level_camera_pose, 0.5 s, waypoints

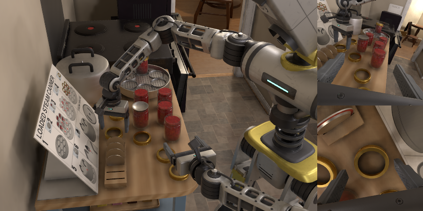R -166 854 1034, 0 100 0, -98 0 21, 88. L 78 714 789, -32 17 93, 94 1 33, 94. Base. Camera 891, 0 59 81, 100 -1 0
R459713509500600500402500521088 L519679447468517593594501533094 B500500500

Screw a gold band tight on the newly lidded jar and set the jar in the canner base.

R457719508500600500402500521088
